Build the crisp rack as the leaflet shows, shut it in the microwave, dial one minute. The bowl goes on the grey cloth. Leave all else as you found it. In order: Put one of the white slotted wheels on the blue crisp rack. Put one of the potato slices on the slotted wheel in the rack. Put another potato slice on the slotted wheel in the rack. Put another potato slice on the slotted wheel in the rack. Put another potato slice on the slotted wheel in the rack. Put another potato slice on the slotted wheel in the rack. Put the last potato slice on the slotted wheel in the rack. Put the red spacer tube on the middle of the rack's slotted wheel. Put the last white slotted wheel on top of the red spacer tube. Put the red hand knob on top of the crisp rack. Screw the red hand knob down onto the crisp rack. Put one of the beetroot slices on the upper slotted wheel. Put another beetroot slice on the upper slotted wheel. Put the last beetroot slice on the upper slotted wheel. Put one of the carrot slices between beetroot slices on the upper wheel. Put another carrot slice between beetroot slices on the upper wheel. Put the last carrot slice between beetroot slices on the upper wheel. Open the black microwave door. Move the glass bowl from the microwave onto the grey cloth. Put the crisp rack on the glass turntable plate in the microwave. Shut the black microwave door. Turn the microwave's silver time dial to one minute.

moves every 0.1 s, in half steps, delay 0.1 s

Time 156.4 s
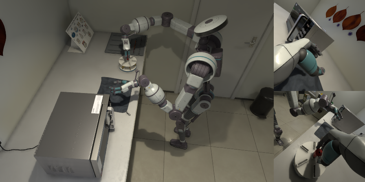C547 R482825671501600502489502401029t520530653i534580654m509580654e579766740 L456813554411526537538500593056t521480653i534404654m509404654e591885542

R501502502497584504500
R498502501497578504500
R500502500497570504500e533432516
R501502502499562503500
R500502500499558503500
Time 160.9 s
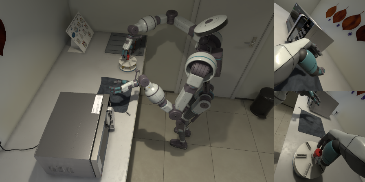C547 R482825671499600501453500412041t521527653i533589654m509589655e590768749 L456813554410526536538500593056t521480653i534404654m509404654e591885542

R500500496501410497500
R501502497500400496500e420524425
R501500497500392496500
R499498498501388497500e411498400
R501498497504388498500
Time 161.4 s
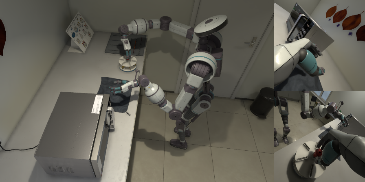C547 R482825671498600499540500408041t521527653i533589654m509589655e571774731 L456813554410526536538500593056t521480653i534404654m509404654e591885542

R501498497504390498500e426480394
R501496497503408496500e444464410
R502494499504430495500e460450433
R503500501505460497500
hold
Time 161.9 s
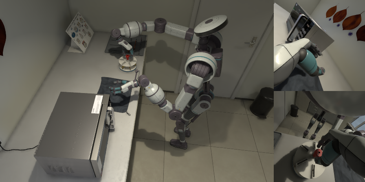C547 R482825671500600499589500455041t521527653i533589654m509589655e560768715 L456813554410526536538500593056t521480653i534404654m509404654e591885542

hold
hold
hold
hold
hold
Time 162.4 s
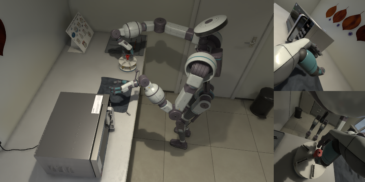C547 R482825671500600500590500457041t521527653i533589654m509589655e559767713 L456813554410526536538500593056t521480653i534404654m509404654e591885542

R502500499
hold
hold
hold
Rt501501500i500499500m500498500
Rt500505500i500496500m500495500
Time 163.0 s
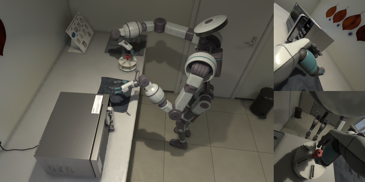C547 R482825671500600500590500457041t521527653i533589654m509589655e559767713 L456813554410526536538500593056t521480653i534404654m509404654e591885542

hold
Rt500499500i500496500m500495500
Ri500496500m500495500
Ri500496500m500495500
Ri500496500m500495500
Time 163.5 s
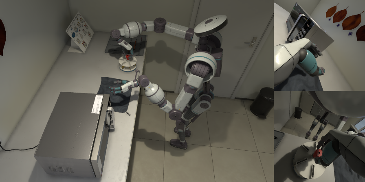C547 R482825671500600500590500457034t521527653i533582654m509580655e559767713 L456813554410526536538500593056t521480653i534404654m509404654e591885542

Ri500495500m500495500
Ri500495500m500500499
R498504501500508500500t501506500i500498500m500497499e502496504
R498508501500518500500t502518497i499494498m500492497e506500511
R498508501500528500500t503530492i498488495m499486494e512504519
R498510501498536501500t503532490i498485494m499484493e515510528
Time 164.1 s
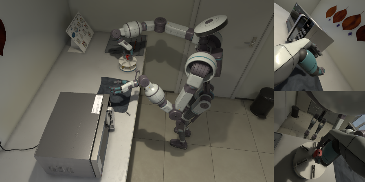C547 R482825670500600501585500447029t521529653i534579654m509578654e560767715 L456813554411526536538500593056t521480653i534404654m509404654e591885542

R498508501498554501500t503533490i498484495m499483493e527510547
R498508501500572500500e542510566
R499508503498584501500e553508578
R499508503497586499500e562506583
R499506503498586501500e565502581
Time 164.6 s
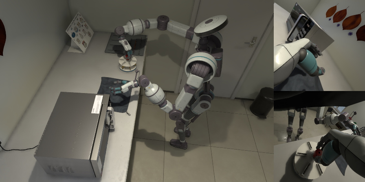C547 R482825670500600501546501411027t522530653i534578654m508577654e567768726 L456813554411526536538500593056t521480653i534404654m509404654e591885542

R499508503498586501500e568496577
R499508503496586502500e572486573
R502508504496586502500e570476565
R502508504496586502500e566466556
R501508502498586501500e557450544
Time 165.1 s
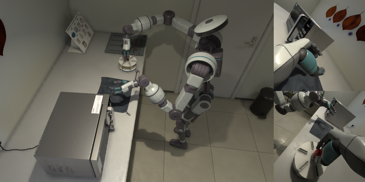C547 R482825670501600501471501404027t522530653i534578654m508577654e583763744 L456813554411526536538500593056t521480653i534404654m509404654e591885542

R503508501499578503500e544438529
R503508501499570503500e533430515
R503508501498566501500e523424501
R503508501498562501500e512424489
R503508501500558500500e506428481
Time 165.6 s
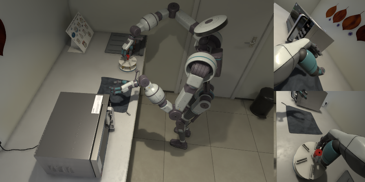C547 R481825671501600500419500442027t521530653i534578654m508577654e593747749 L456813554410526536538500593056t521480653i534404654m509404654e591885542

R504508500500558500500e501464488
R504508498502562499500e496512502
R503508501503564501500e489550508
R503508501503572501500e477540494
R502508499500580500500e466512475
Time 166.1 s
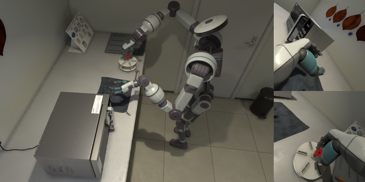C547 R481826671500600500400500492027t522530653i534578654m508577654e593742748 L456813554411526536538500593056t521480653i534404654m509404654e591885542

R501508497502584499500e455492458
R502508499502584499500e444490446
R502508499502586499500e439490440
R501508497504586498500e438492433
R501508497504586498500t501532490m500484494e438496429
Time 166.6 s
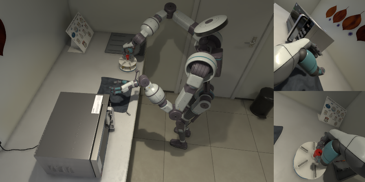C547 R482826671500600498422501562027t522530653i534578654m508577654e582742738 L456813554410526536538500593056t521480653i534404654m509404654e591885542

R501508497504586498500e439490423
R501508497504574498500e448494432
R499508498504556498500e460502446
R499508498501534497500
R502508499501516497500t507532491m498482493
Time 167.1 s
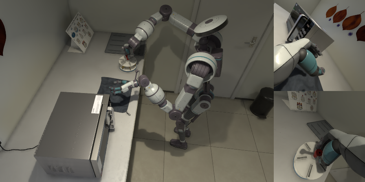C547 R482826671499600500474500597027t516531652i534577654m510579655e569741722 L456813554410526536538500593056t521480653i534404654m509404654e591885542

hold
R500500500500500500500t509532491
hold
hold
Rt510532490
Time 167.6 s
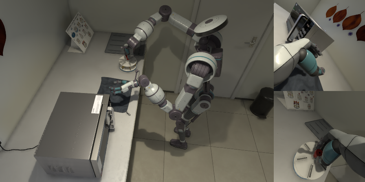C547 R482825671500600500475500597027t517530653i535577654m508579655e569741721 L456813554410526536538500593056t521480653i534404654m509404654e591885542

hold
Rt508528493i497487496m500485494
Rt503512498i499494499m500494498
Rt499500500i500500499m500501500
Rt499500500i500501500
Rt499500500m500501500
Rt500500499i500501500
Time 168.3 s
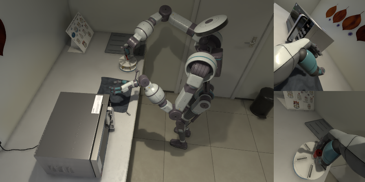C547 R482825671500600500475500597032t517528653i535580655m508581655e569741721 L456813554410526536538500593056t521480653i534404654m509404654e591885542

Rt500498500i500502500m500502500
Rt501495500i500508500m500507500
Rt503493500i499512500m500512499
Rt503497500i499508500m500509499
Rt503501500m501504499
Rt502503500m501499500
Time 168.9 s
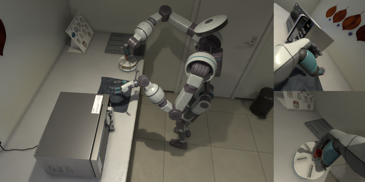C547 R482825671500600500476500597046t521524653i534590655m509591654e569741721 L456813554410526536538500593056t521480653i534404654m509404654e591885542

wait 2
Rt500501500
R499486503
R502468508
R511460533500490500500
R523468565500480500500e554476560
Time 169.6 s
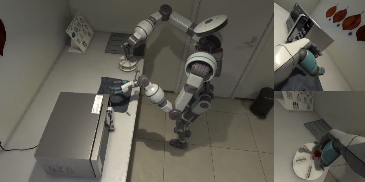C547 R482820674500600500473500596044t521526653i534590655m509590655e571738724 L456813554410526536538500593056t521480653i534404654m509404654e591885542

R531482592500474500500e575482583
R535492606498470501500e586490590
R536504607497470499500e590502590
R535508606499472498500e592510585
R532506603500472500500e596512578
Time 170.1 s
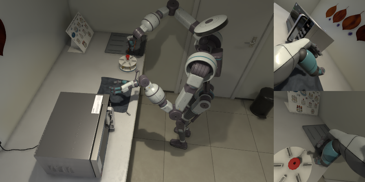C547 R491818700500600500450500587044t521526653i534590655m509590655e593737746 L456813554411526537538500593056t521480653i534404654m509404654e592885542

R533510600500470500500e598516575
R535514601500466500500e601524571
R537516605498464501500e608526567
R535514606499466503500e608524559
R535516606499468503500
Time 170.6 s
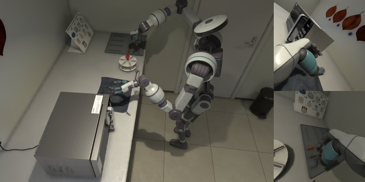C547 R500822726500600500426500568044t521526653i534590655m509590655e619742763 L456813554411526537538500593056t521480653i534404654m509404654e591885542

R534518604498468501500
R534518607498468501500e594532536
R533518609500468500500e587528529
R535516608500468500500e583530524
R535514608498470501500e576528519
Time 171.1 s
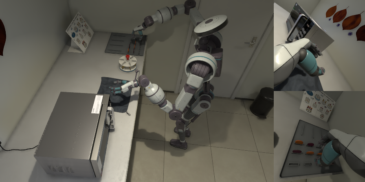C547 R508826753500600500410500543044t521526653i534590655m509590655e642750772 L456813554411526537538500593056t521480653i534404654m509404654e591885542

R536518607498470501500e567526515
R533518605499468503500e556526511
R533526602500466500500e543528509
R528546587500472500500e526532507
R519556567501482502500e514528504
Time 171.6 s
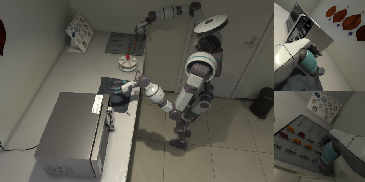C547 R517833779500600500401500517044t521526653i534590655m509590655e655757775 L456813554411526536538500593056t521480653i534404654m509404654e591885542

R512558536500492500500
R507550512
R500528500
hold
hold
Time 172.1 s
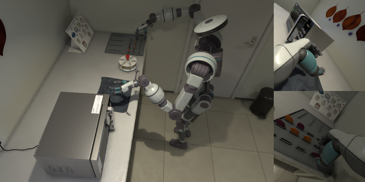C547 R519843784500600500401500513044t521526653i534590655m509590655e655761775 L456813554410526536538500593056t521480653i534404654m509404654e591885542

hold
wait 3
R498500501
hold
hold
hold
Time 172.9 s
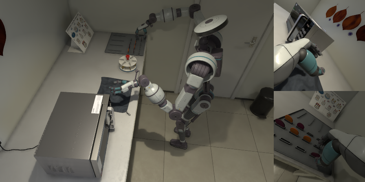C547 R518843784500600500401500514044t521526653i534590655m509590655e655761775 L456813554410526536538500593056t521480653i534404654m509404654e591885542

R502516499t500502500i500497500m500497500
R504530498t500504500i500495500m500495500
R504538500500498500500i500495500m500495500
R503532501t500504500i500495500m500495500
R503520501t500503500i500495500m500495500
R502508499t500503500i500495500m500495500
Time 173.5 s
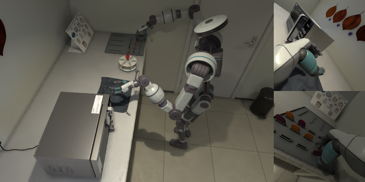C547 R519850784500600500401500513034t521530653i534584655m509584655e654763775 L456813554411526536538500593056t521480653i534404654m509404654e591885542

Rt500504500i500495500m500495500
Rt500504500i500495500m500495500
Rt500504500i500495500m500495500
Rt500504500i500495500m500495500
Rt500504500i500495500m500495500
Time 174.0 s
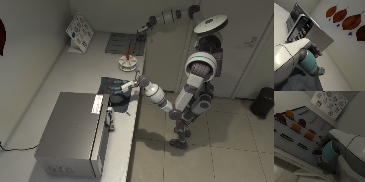C547 R519850784500600500401500513022t521534653i534577655m509577655e654763775 L456813554410526536538500593056t521480653i534404654m509404654e591885542

Rt500504500i500495500m500495500
Rt500504500i500494500m500495500
Rt500504500i500494500m500494500
Rt500504500i500494500m500494500
Rt500504500i500495500
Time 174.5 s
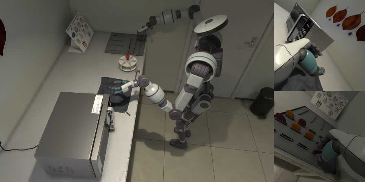C547 R519850784500600500401500513007t522541653i534568655m509568655e654763775 L456813554410526536538500593056t521480653i534404654m509404654e591885542

Rt500505500
Rt500505500i499499499m500499499
Rt500503499i499497499m499497499
Rt500507498i498494498m499495498
R500500500t501510496i498492497m499493496
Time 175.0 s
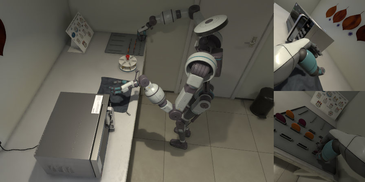C547 R519850784500600500401500513001t522544653i534566655m509566655e654763775 L456813554410526536538500593056t521480653i534404654m509404654e591885542

R500486500t501511496
R500466500t501512497i499492498m500493497e506484499
R499438494t501512497i499493498e511476499
R496416484e508472498
R484420461500488500500e496478497
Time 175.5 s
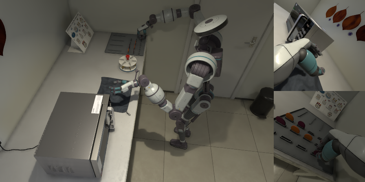C547 R519842784500600500401500513000t522545653i534564655m510565655e656760775 L456813554410526536538500593056t521480653i534404654m509404654e592885542

R468440440500474500500e478482496
R461468421500464500500e461488495
R454478413500462500500
R453478407500462500500
R455482402499462498500
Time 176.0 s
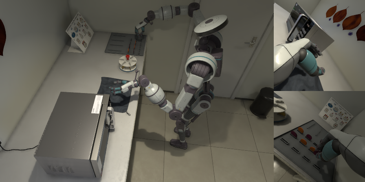C547 R512830768499600500400499491000t522545653i534564655m510565655e650757774 L456813554410526536538500593056t521480653i534404654m509404654e591885542

R456480403499462498500e437494488
R455480406500462500500e433494485
R453480407498462501500e434496483
R455480406498462501500e431500480
R456480408497462499500e427502477
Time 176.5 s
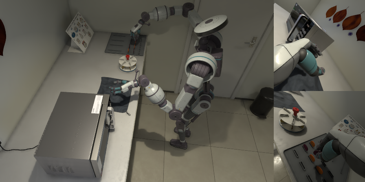C547 R499824741500600500411500454000t522545653i534564655m510565655e630756770 L456813554410526536538500593056t521480653i534404654m509404654e591884542

R457484410499462498500e428502475
R457482414500462500500e427506473
R460484415500462500500e430506469
R463490418498462501500e426510467
R463486420498462501500e429506463
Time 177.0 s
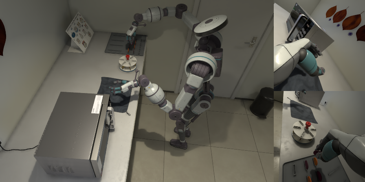C547 R488820718500600500432500427000t522545653i534564655m510565655e611757762 L456813554410526536538500593056t521480653i534404654m509404654e591885542

R461490417499466498500e423508457
R456490408500470500500e418504451
R452490401500470500500e416504443
R451494399500466500500e412508436
R451498399500464500500e410512428
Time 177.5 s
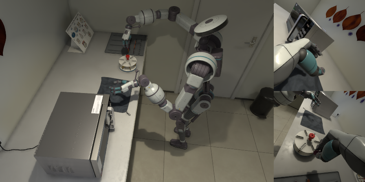C547 R478817697500600500454500411000t522545653i534564655m510565655e594758752 L456813554410526536538500593056t521480653i534404654m509404654e591885542

R453502403500464500500e412514422
R460516419500470500500e427518430
R473542440500478500500e447528447
R486554469500488500500e470532468
R494544489501494502500e489522488
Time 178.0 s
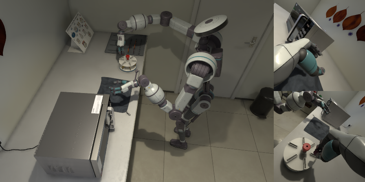C547 R467823674501600500482500402000t522545653i534564655m510565655e573764733 L456814554411526536538500593056t521480653i534404654m509404654e591885542

R500526500
hold
hold
hold
Rt502512496m498493497
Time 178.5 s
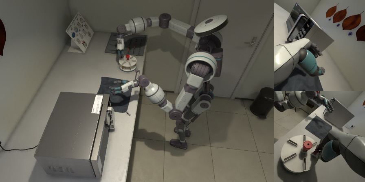C547 R467827673500600500483500401000t522545653i534564655m510565655e573766733 L456813554410526536538500593056t521480653i534404654m509404654e591885542

hold
R501500502
R500506500
R498510496
R497512495
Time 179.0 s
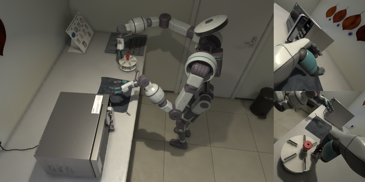C547 R467828673500600500483500401000t522544653i534564655m508564655e573767733 L456813554410526536538500593056t521480653i534404654m509404654e591885542

R497510495
R498512496
R499512498
R500500500
hold
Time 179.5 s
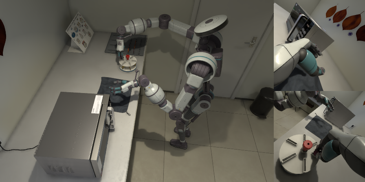C547 R466830672500600500483500401000t522545653i534564655m508564655e572768732 L456813554410526536538500593056t521480653i534404654m509404654e592885542

hold
hold
hold
hold
R500500500
R499494498
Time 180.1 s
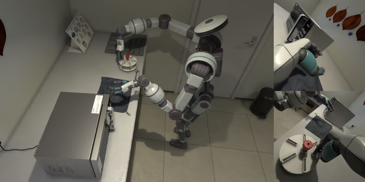C547 R466830672500600500483500401000t522545653i534564655m508564655e572768732 L456813554410526536538500593056t521480653i534404654m509404654e591885542

R499488498
R501488497
hold
hold
hold
